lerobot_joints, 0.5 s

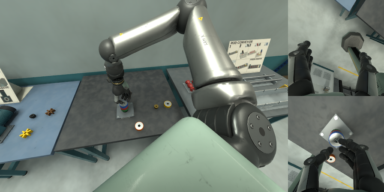R joints 119 32 -118 115 -70 17 -121, 477 -153 136, 0 -1 -100, 36 -93 0, 14, tips 0 -17 145, 23 15 147, 0 15 146, -23 15 147. L joints 14 143 -3 120 -71 51 -150, 343 443 354, 0 0 -100, 0 -100 0, 126, tips 0 76 145, 23 -74 147, 0 -74 147, -23 -74 147. Torso joints 729. Base. Head -36 50. Camera 116 -45 601, 52 -38 -77, -59 -81 0
{"right_j1.pos": 118.6, "right_j2.pos": 32.0, "right_j3.pos": -117.7, "right_j4.pos": 114.6, "right_j5.pos": -69.8, "right_j6.pos": 17.1, "right_j7.pos": -121.1, "right_grip.pos": 11, "right_thumb_x.pos": 0.0, "right_thumb_y.pos": -16.5, "right_thumb_z.pos": 144.6, "right_index_x.pos": 23.0, "right_index_y.pos": 15.4, "right_index_z.pos": 146.7, "right_middle_x.pos": 0.0, "right_middle_y.pos": 15.2, "right_middle_z.pos": 146.4, "right_ring_x.pos": -23.0, "right_ring_y.pos": 15.3, "right_ring_z.pos": 146.5, "left_j1.pos": 13.7, "left_j2.pos": 143.1, "left_j3.pos": -3.2, "left_j4.pos": 119.6, "left_j5.pos": -70.8, "left_j6.pos": 50.9, "left_j7.pos": -149.6, "left_grip.pos": 100, "left_thumb_x.pos": 0.0, "left_thumb_y.pos": 75.7, "left_thumb_z.pos": 144.9, "left_index_x.pos": 23.0, "left_index_y.pos": -74.1, "left_index_z.pos": 146.5, "left_middle_x.pos": 0.0, "left_middle_y.pos": -74.1, "left_middle_z.pos": 146.5, "left_ring_x.pos": -23.0, "left_ring_y.pos": -74.1, "left_ring_z.pos": 146.5, "t1.pos": 729.0, "forward.pos": 0.0, "left.pos": 0.0, "turn_left.pos": 0.0, "pan.pos": -36.1, "tilt.pos": 50.0}

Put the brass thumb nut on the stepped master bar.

{"right_j1.pos": 120.5, "right_j2.pos": 43.3, "right_j3.pos": -119.5, "right_j4.pos": 123.2, "right_j5.pos": -71.9, "right_j6.pos": 14.0, "right_j7.pos": -112.1, "right_grip.pos": 31, "right_thumb_x.pos": 0.0, "right_thumb_y.pos": -30.8, "right_thumb_z.pos": 144.6, "right_index_x.pos": 23.0, "right_index_y.pos": 29.6, "right_index_z.pos": 146.8, "right_middle_x.pos": 0.0, "right_middle_y.pos": 29.6, "right_middle_z.pos": 146.4, "right_ring_x.pos": -23.0, "right_ring_y.pos": 29.5, "right_ring_z.pos": 146.5, "left_j1.pos": 13.7, "left_j2.pos": 143.1, "left_j3.pos": -3.2, "left_j4.pos": 119.6, "left_j5.pos": -70.8, "left_j6.pos": 51.0, "left_j7.pos": -149.6, "left_grip.pos": 100, "left_thumb_x.pos": 0.0, "left_thumb_y.pos": 75.7, "left_thumb_z.pos": 144.9, "left_index_x.pos": 23.0, "left_index_y.pos": -74.1, "left_index_z.pos": 146.5, "left_middle_x.pos": 0.0, "left_middle_y.pos": -74.1, "left_middle_z.pos": 146.5, "left_ring_x.pos": -23.0, "left_ring_y.pos": -74.1, "left_ring_z.pos": 146.5, "t1.pos": 728.9, "forward.pos": 0.0, "left.pos": 0.1, "turn_left.pos": 0.0, "pan.pos": -36.1, "tilt.pos": 50.0}
